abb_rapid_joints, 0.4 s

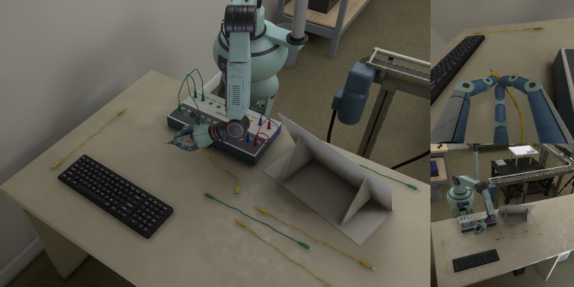R joints -28 68 89 101 -68 113, 535 43 71, 37 -81 -45, -79 -2 -61, 7, tips 0 -18 147, 10 -2 142, -6 -2 141. Torso joints 311. Base. Camera 1336 759 1147, -58 -39 -71, -56 83 0
MoveAbsJ [-27.6,67.8,88.6,101.5,-68.0,112.7], vmax, fine, tool0;
g_MoveTo 7.0;
Set_thumb [0.0,-17.9,147.1];
Set_index [10.1,-1.9,142.2];
Set_middle [-6.2,-1.5,140.7];
Set_torso [311.4];
Set_base [0.0,0.0,0.0];

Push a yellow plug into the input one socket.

MoveAbsJ [-30.0,64.2,100.9,87.5,-66.3,103.2], vmax, fine, tool0;
g_MoveTo 8.6;
Set_thumb [0.0,-16.2,146.8];
Set_index [-7.2,-4.1,131.9];
Set_middle [10.3,-4.4,129.7];
